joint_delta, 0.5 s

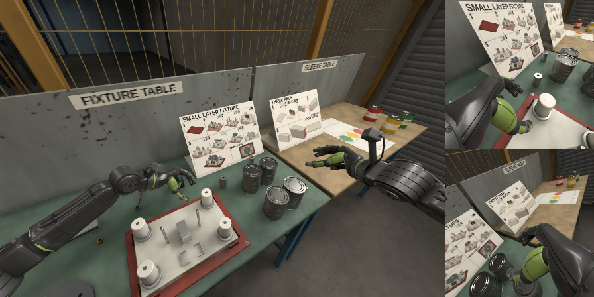R joints 26 77 -24 125 40 -50 115, 519 -304 240, 56 60 -57, 74 -68 1, 60, tips 15 9 124, 24 85 125, 6 84 125, -10 40 66, -21 39 60. L joints 39 49 -44 108 67 -51 46, 500 125 103, -9 -61 -79, -99 14 1, 60, tips 15 -9 125, 23 -84 126, 6 -84 125, -10 -40 66, -21 -39 59. Torso joints 439. Base. Camera 109 -1 583, 80 0 -60, 0 -100 0

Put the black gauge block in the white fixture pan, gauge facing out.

R500500500500500500500501t500500500i500500500m500501500r500500500l500500500 L559479482397610467264504t500502500i500498500m500498500r500500500l500500500 B500500500
